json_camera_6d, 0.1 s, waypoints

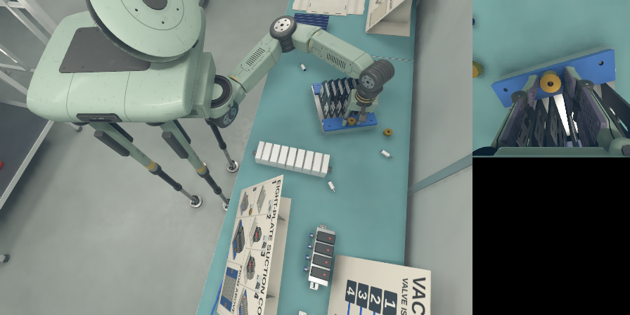R 441 -145 949, 14 38 91, -97 -15 21, 37. Base. Camera 947, -13 -38 -91
{"arm": {"position": [0.441, -0.145, 0.949], "rotation": [-0.215, 0.912, -0.348, -0.967, -0.150, 0.206], "gripper": 0.037}, "base": [0.000, 0.000, 0.000]}

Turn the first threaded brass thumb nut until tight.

{"arm": {"position": [0.442, -0.145, 0.950], "rotation": [-0.209, 0.910, -0.357, -0.969, -0.144, 0.201], "gripper": 0.036}, "base": [0.000, 0.000, 0.000]}
